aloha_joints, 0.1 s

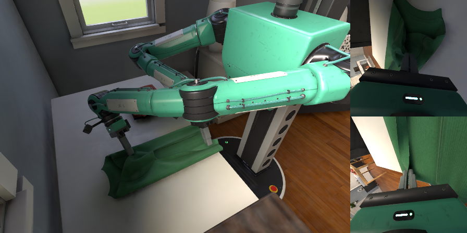R joints 66 32 -94 132 55 -54 106, 342 50 26, 0 62 -79, -4 -78 -62, 4. L joints 85 -21 -115 37 90 -112 66, 626 -51 35, -14 67 -73, 14 -72 -68, 2. Torso joints 535. Base. Camera 711 434 628, -37 -64 -67, -87 50 0
[1.488, -0.358, -2.014, 0.641, 1.579, -1.962, 1.156, 0.02, 1.154, 0.558, -1.646, 2.308, 0.959, -0.941, 1.842, 0.03, 0.535, 0.000, 0.000, 0.000]

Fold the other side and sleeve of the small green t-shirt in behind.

[1.486, -0.361, -2.015, 0.633, 1.577, -1.961, 1.152, 0.03, 1.154, 0.559, -1.645, 2.309, 0.959, -0.940, 1.841, 0.02, 0.535, 0.000, 0.000, 0.000]
